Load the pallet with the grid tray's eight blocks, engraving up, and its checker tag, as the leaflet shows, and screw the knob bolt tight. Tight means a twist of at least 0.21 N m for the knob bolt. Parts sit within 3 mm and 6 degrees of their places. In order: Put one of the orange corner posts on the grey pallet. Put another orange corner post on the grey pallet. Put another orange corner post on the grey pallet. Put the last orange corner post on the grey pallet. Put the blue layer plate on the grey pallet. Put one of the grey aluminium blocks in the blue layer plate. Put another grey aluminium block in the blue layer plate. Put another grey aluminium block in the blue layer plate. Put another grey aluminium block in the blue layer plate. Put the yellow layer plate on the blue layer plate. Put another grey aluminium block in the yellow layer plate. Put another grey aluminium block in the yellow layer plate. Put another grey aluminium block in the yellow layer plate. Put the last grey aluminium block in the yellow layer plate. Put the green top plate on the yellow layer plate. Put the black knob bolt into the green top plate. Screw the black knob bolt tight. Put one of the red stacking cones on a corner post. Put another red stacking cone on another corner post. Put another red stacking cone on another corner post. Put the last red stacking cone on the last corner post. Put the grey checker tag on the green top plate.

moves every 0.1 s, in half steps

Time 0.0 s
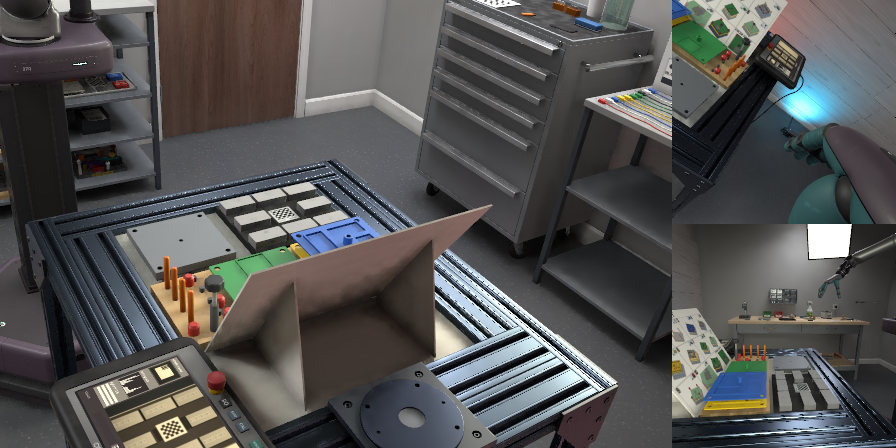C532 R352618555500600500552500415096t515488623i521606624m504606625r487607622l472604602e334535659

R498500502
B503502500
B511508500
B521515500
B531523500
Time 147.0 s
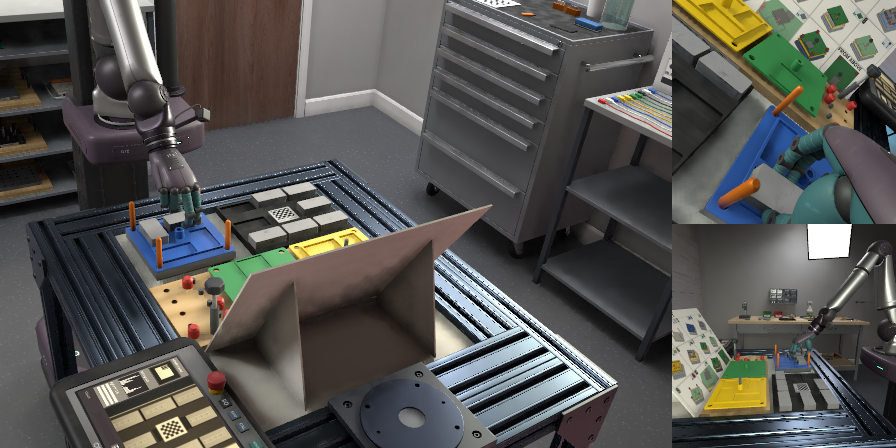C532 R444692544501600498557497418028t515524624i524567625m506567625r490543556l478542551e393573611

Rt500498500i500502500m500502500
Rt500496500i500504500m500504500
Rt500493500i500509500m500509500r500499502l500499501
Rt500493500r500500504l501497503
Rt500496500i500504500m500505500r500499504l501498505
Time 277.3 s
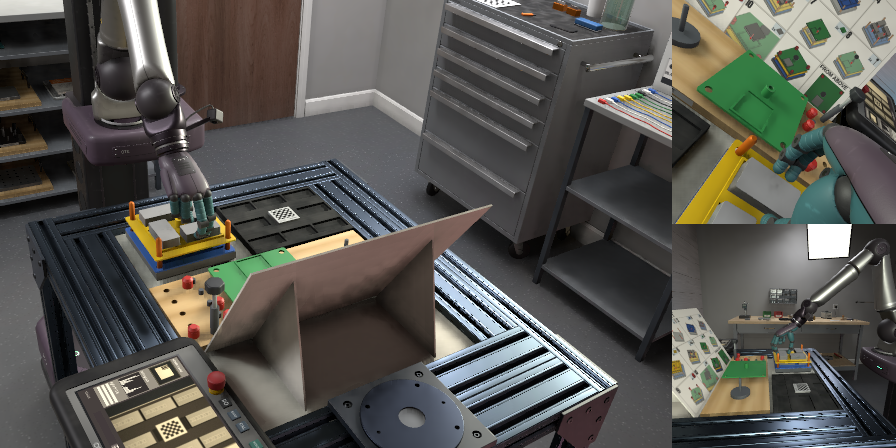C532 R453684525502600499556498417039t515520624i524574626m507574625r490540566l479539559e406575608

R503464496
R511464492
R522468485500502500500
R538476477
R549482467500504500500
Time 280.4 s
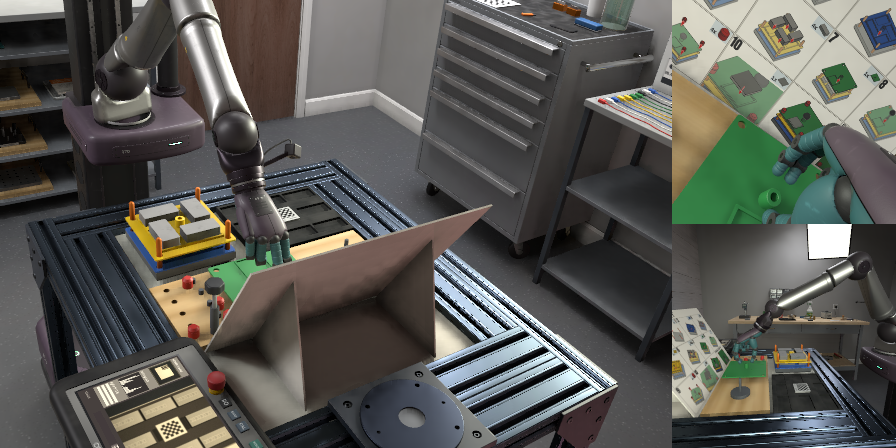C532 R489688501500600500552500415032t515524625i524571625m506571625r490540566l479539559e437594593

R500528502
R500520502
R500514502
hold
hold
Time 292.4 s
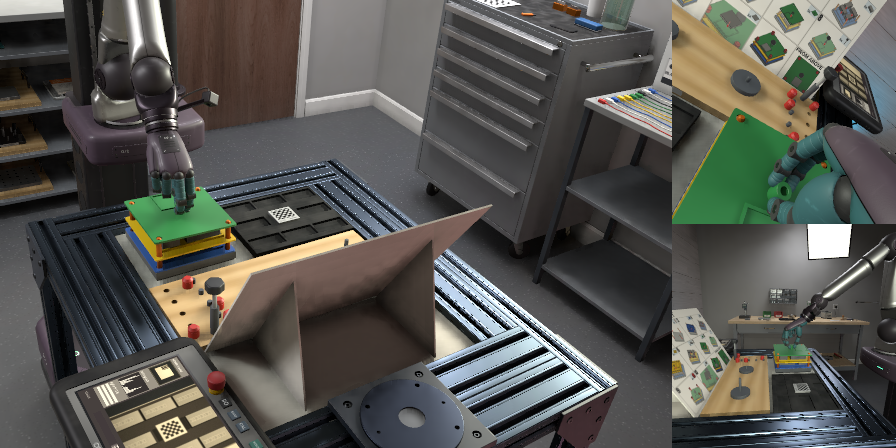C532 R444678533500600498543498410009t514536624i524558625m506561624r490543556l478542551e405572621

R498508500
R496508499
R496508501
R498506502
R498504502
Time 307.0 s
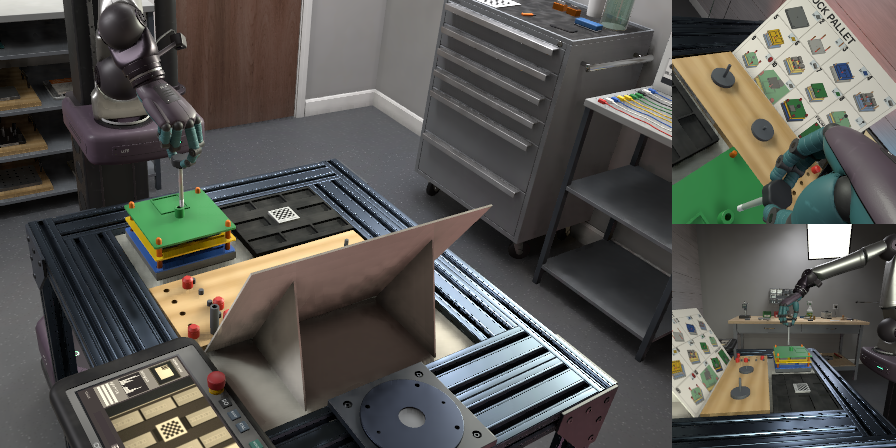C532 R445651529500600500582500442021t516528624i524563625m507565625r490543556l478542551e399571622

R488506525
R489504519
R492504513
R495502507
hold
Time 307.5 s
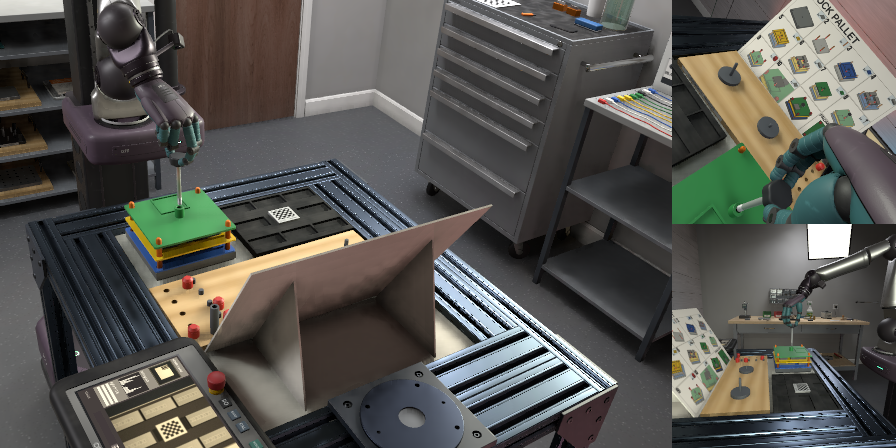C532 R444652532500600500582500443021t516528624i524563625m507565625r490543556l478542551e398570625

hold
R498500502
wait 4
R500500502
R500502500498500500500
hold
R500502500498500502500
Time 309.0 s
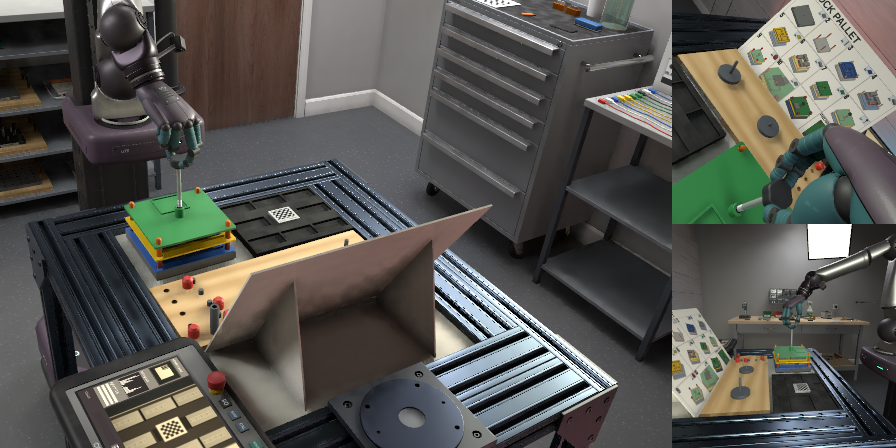C532 R444653532499600499582500443021t516528624i524563625m507565625r490543556l478542551e398570625

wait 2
R500500500
R498502500
hold
R498504500i498493498m499487494
R498506502
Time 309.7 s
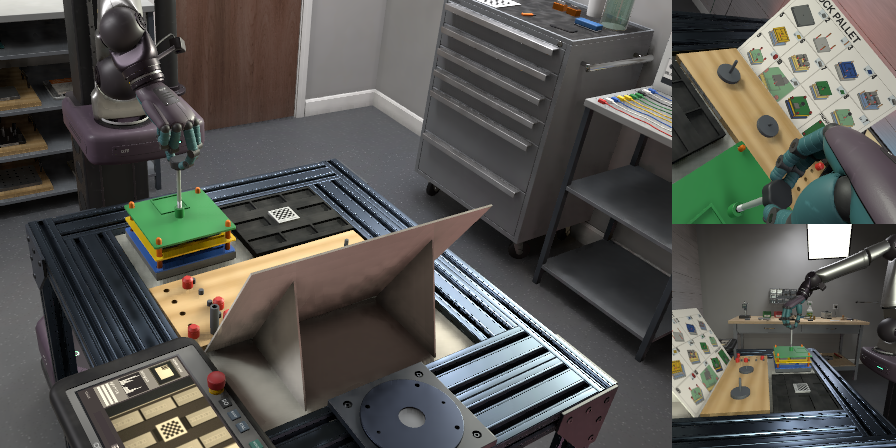C532 R444654532499600498582500442021t516528624i524563625m507565625r490543556l478542551e398571625

R498508502
R498508502
R498506502
R498506500
R498504502
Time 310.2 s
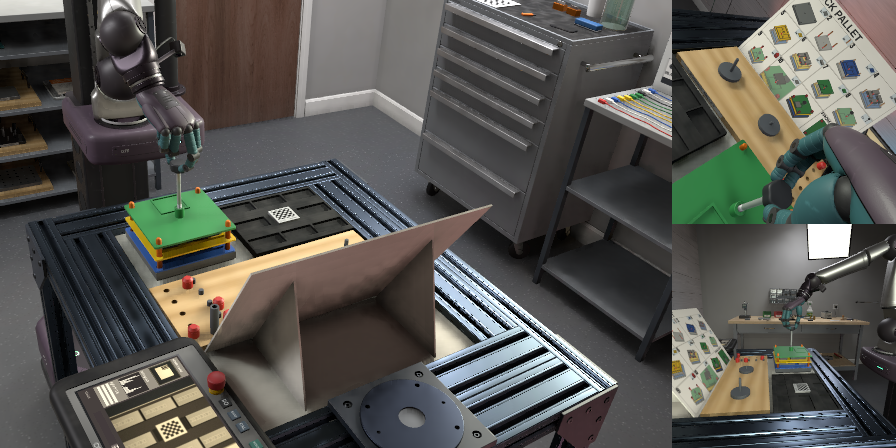C532 R444655532499600498582500442021t516528624i523563625m507564625r490543556l478542551e398571624

hold
R498502502
hold
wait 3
R498502502
R500506502
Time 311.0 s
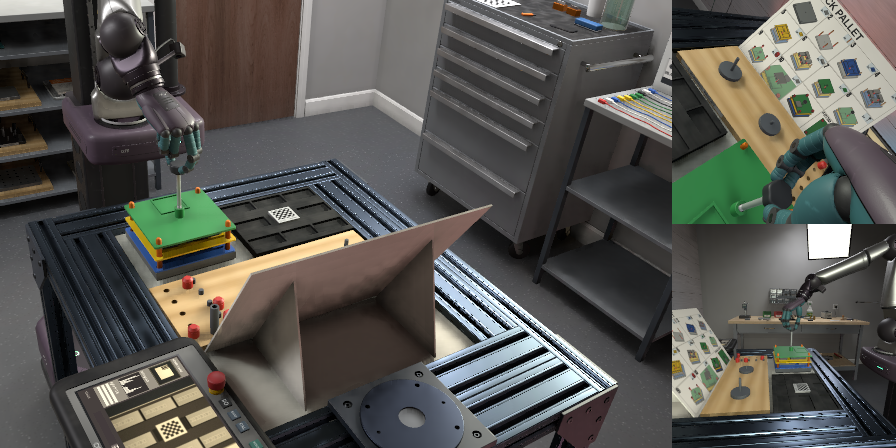C532 R444656532499600498582500443021t516528624i523563625m507564625r490543556l478542551e398571624

R500510500
R500512500
R498514500
R498512500
R498510502
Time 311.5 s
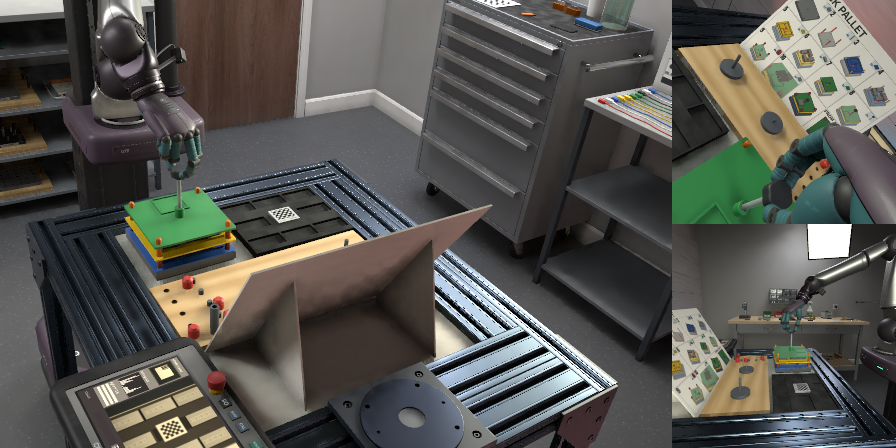C532 R444659532499600499582500442021t516528624i523563625m507564625r490543556l478542551e399571623

R498508502
R498508502
R498506502
R498506502
hold
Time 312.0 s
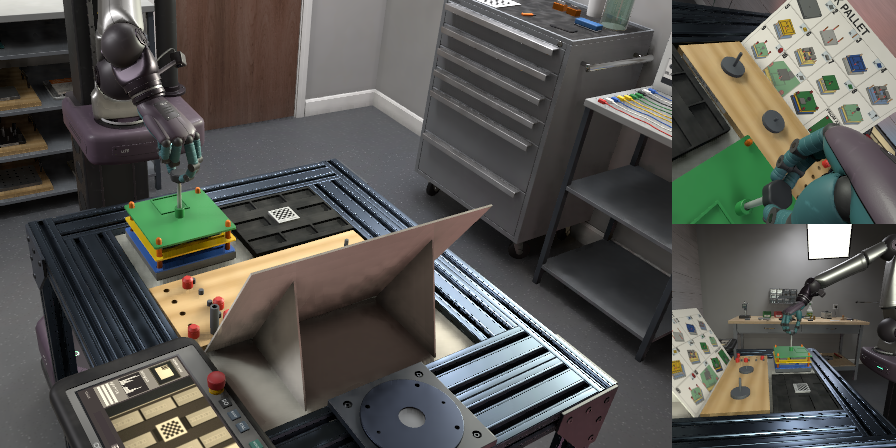C532 R444661532499600498582500443021t516528624i523563625m507564625r490543556l478542551e399571622

hold
R498500500
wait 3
R498500502
R497502504
R497506504
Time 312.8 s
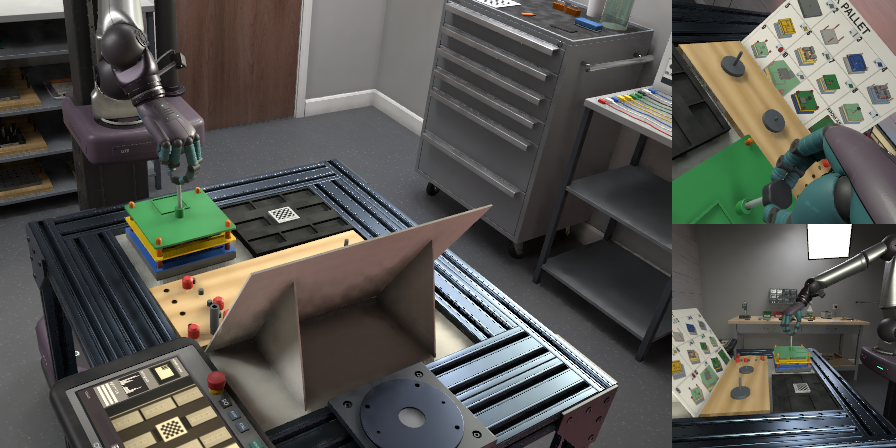C532 R444661532499600498582500442021t516528624i523563625m507564625r490543556l478542551e399571622

R498508502
R498512502
R498514502
R498516502
R500514502
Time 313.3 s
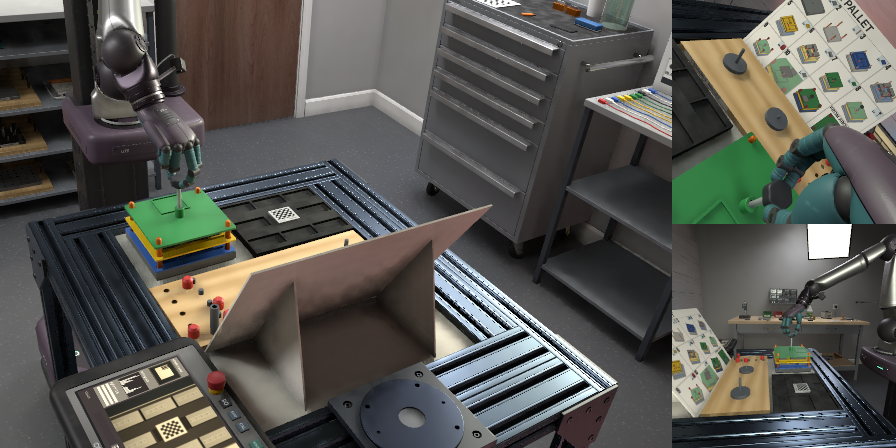C532 R444663532499600498582500443021t516528624i523563625m507564625r490543556l478542551e400571621

R500512502
R500510502
R498510502
R498510502
R498508502
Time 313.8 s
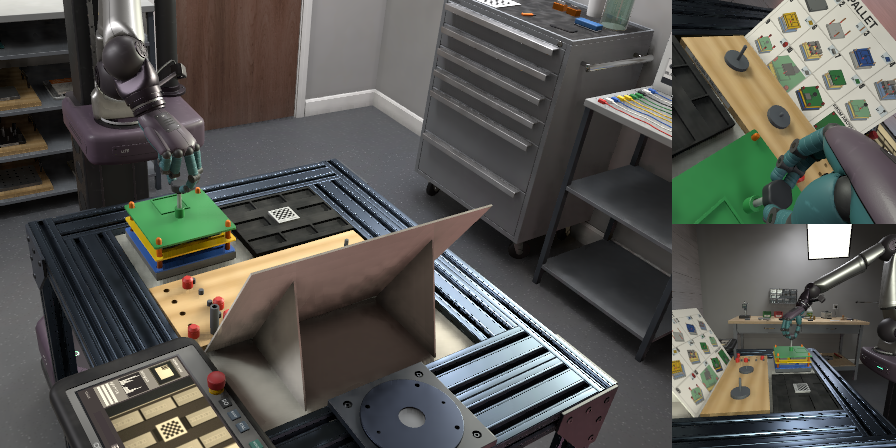C532 R444666532499600498582500442021t516528624i523563625m507564625r490543556l478542551e400571620

R500506502
R498506502
hold
hold
hold
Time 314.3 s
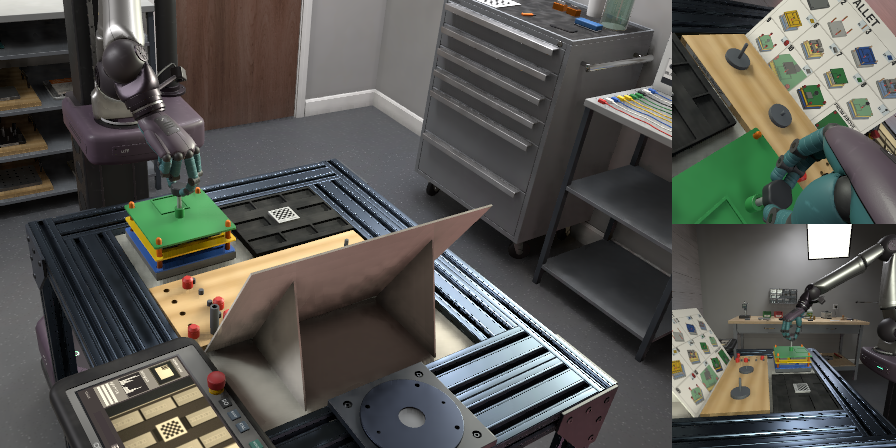C532 R444668532499600498582500442021t516528624i523563625m507564625r490543556l478542551e400572619

hold
R498502500
R498504500
R498508500
R498510502
R498514502
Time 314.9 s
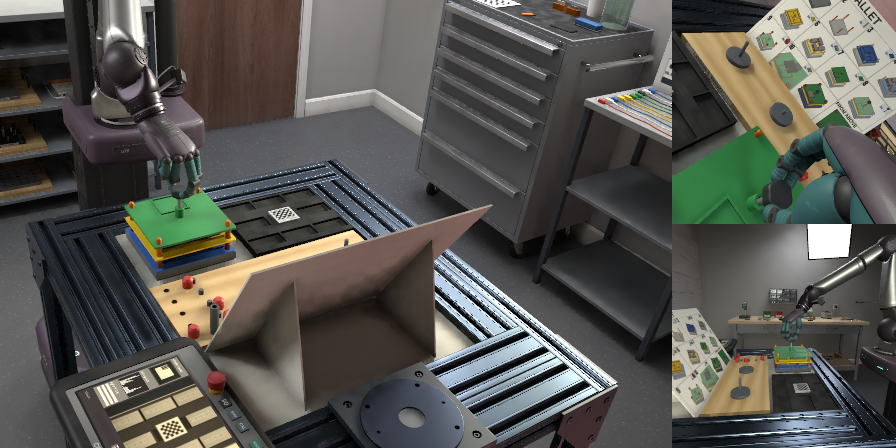C532 R444669532499600498582500442021t516528624i523563625m507564625r490543556l478542551e401572618

R498514502
R498514500
R498512500
R498510500
R498508502
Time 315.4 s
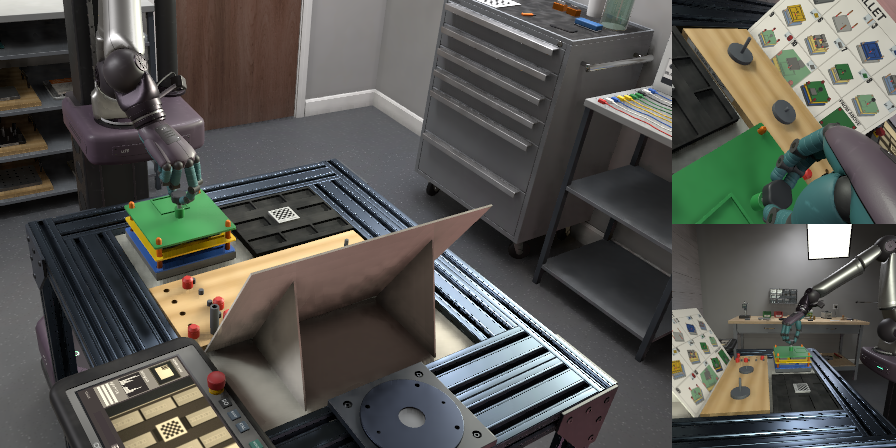C532 R444672532499600498582500443021t516528624i523563625m507564625r490543556l478542551e401572617

R498506502
R498506502
hold
R500502502
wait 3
R498500502
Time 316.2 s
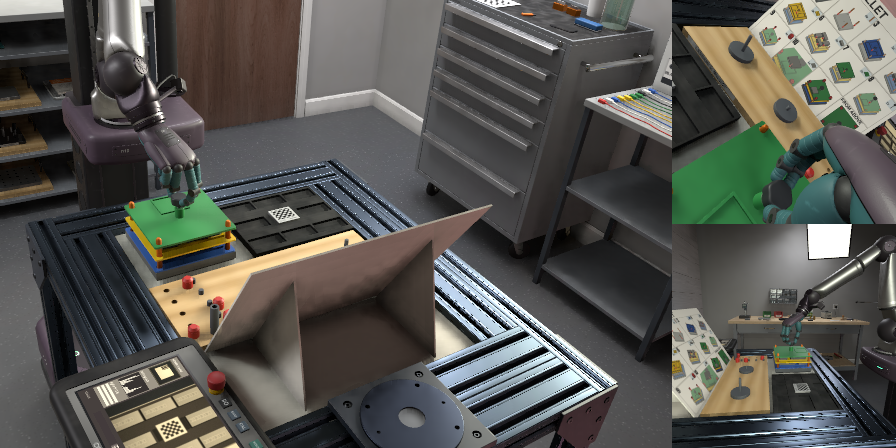C532 R444673532499600498582500442021t516528624i523563625m507564625r490543556l478542551e401572616

R498502502
hold
R498504502
R498506500t500519494i500494498m499487493
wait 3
R500504502500502500500
R500504502500508500500
R500504500500518500500
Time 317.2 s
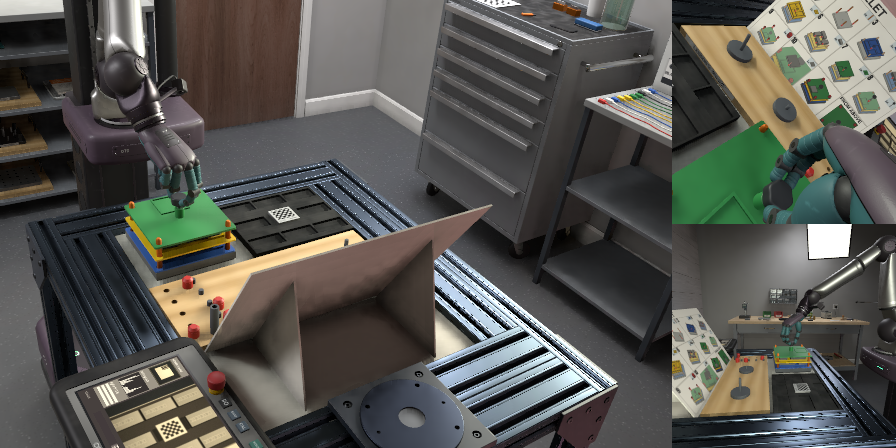C532 R444674532499600498581500441021t515528624i524563625m506564624r490543556l478542551e401572616

R498504500500526500500
R498504500500534498500
R498506502500542500500
R498506500500546500500
R498504500500548500500
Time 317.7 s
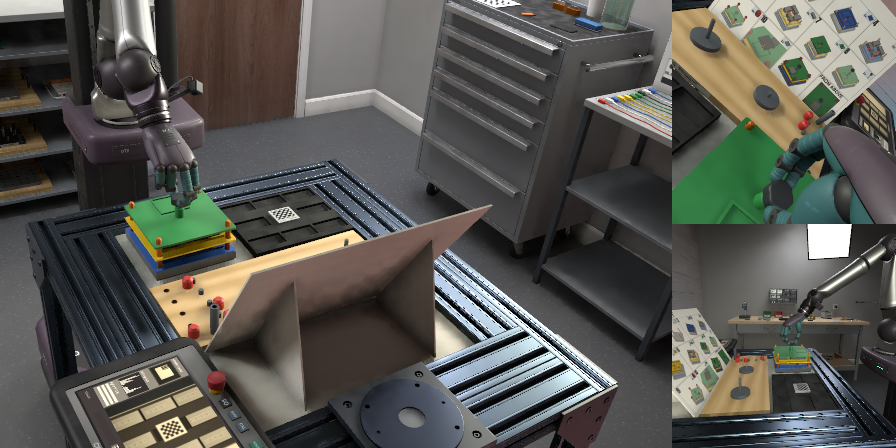C532 R444674532499600499563500422021t515528624i524563624m506564624r490543556l478542551e402572620

R498504500500548498500
R498504500500548498500
R498504500498546500500
R498506500498546500500
R498506500500548500500t502519495m499487495e557510528
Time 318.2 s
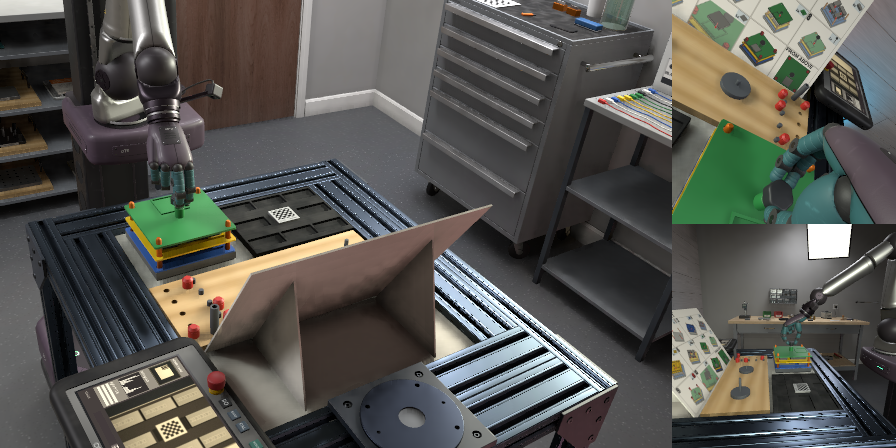C532 R444674531499600499535500406021t515528624i524562624m506564624r490543556l478542551e407572624

R498506500500548500500
R498506500500548500500
R498506500500548500500
R498506500500548500500
R498506500498548500500
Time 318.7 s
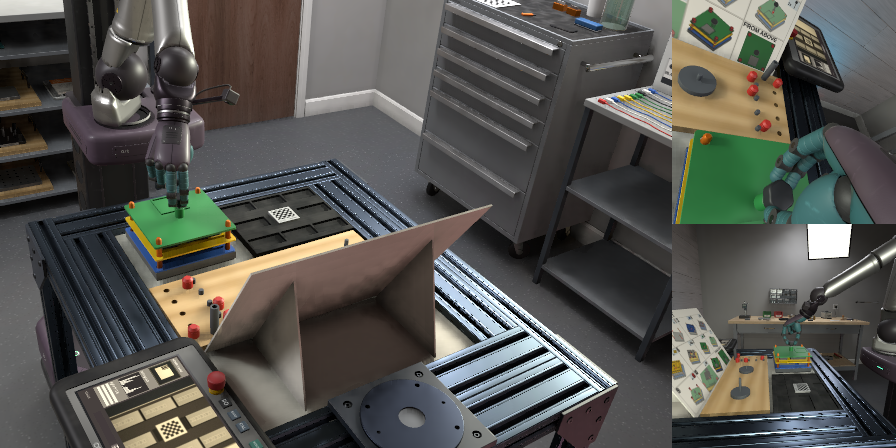C532 R444674531500600500503500400021t515528624i524562624m506564624r490543556l478542551e419574630

R496506501498548500500
R496506501500548500500
R496504501500548500500
R496504501500548500500
R497504504500548500500
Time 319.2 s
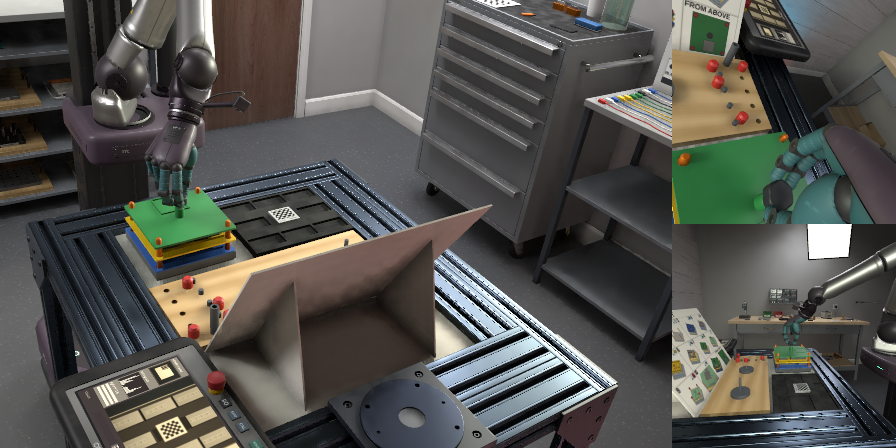C532 R444674531500600500474500403021t515528624i524563624m506564624r490543556l478542551e434580635

R497504504500548500500t503519495i498494499
R496506501500546500500
R496506501500540500500
R496506501500532500500
R498506502500522500500
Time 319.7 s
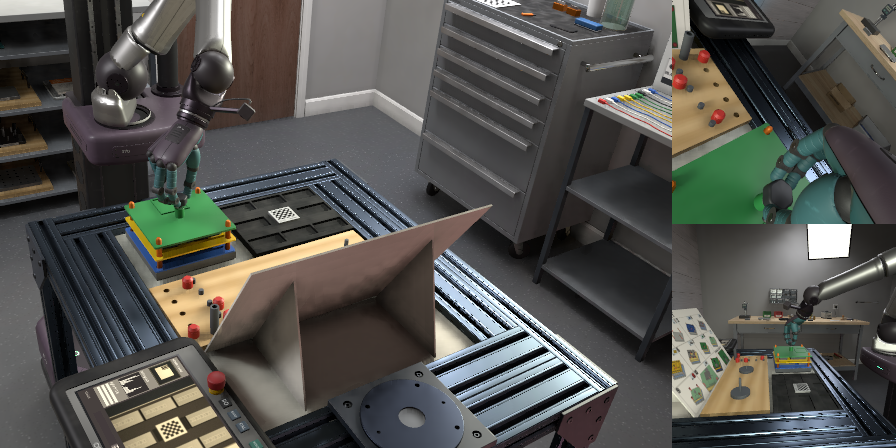C532 R444674531500600499446499416021t516528624i524563625m506564624r490543556l478542551e445587637

hold
hold
Rt500519495i499493498
hold
hold
R498504502500518500500
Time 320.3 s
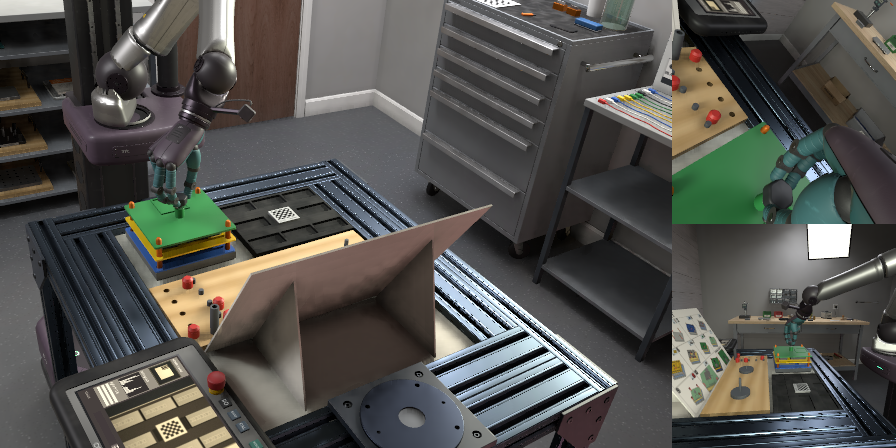C532 R444673531500600499443499418021t516528625i524563625m506564624r490543556l478542551e447589637

R498504502500534500500
R498506502502546500500
R498506502502550500500
R498506502500552500500
R496506501500552500500
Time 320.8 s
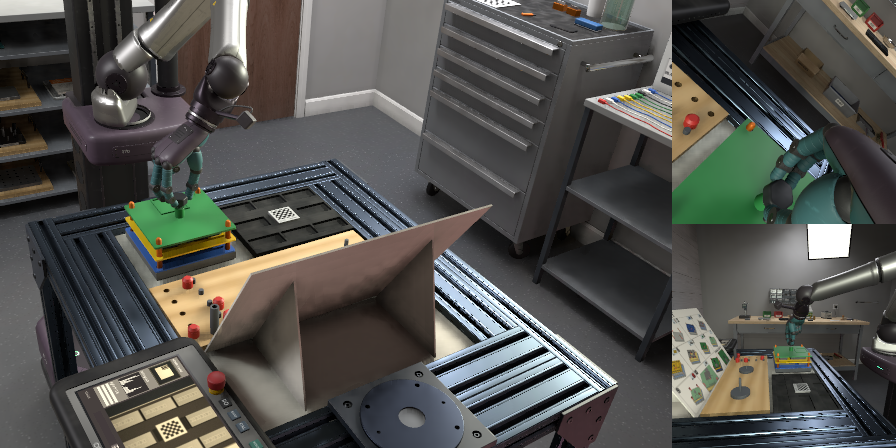C532 R444673531500600500425500434021t515529625i524563625m506565625r490543556l478542551e455596635

R496506501500554498500
R496506501500554498500
R498506502500554500500
R498506502502554500500
R498506502502554500500
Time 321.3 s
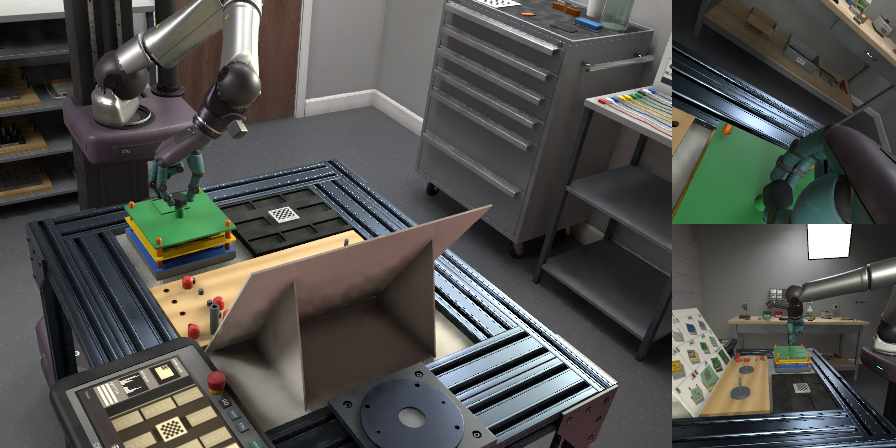C532 R444673531500600499405499468021t515528625i524563625m506564625r490543556l478542551e461603629

R498506502502552498500
R499504504500552498500
R499504504500552500500
R499506504500554500500
R499506504500554500500
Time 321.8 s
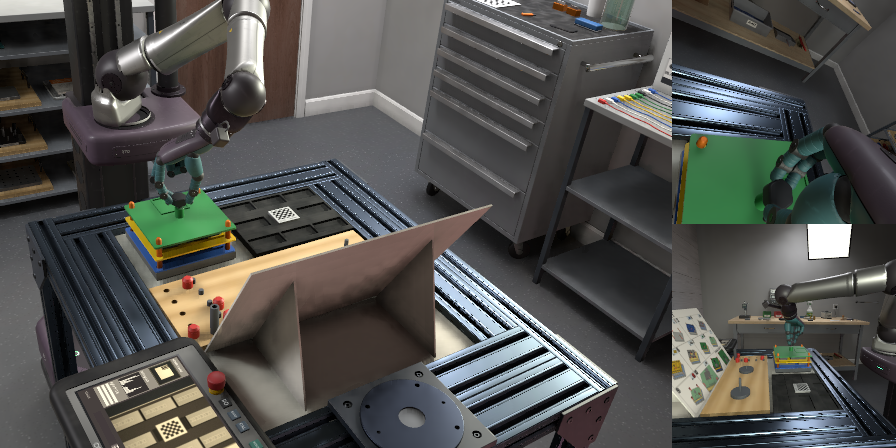C532 R444673531500600499400500504021t516529625i524563625m506565625r490543556l478542551e465610621

R500504502500554498500
R500504502502552498500e507532449
R498504502502552498500t500518494i498492497m500487495
R498506502502552498500
R498506502500550498500
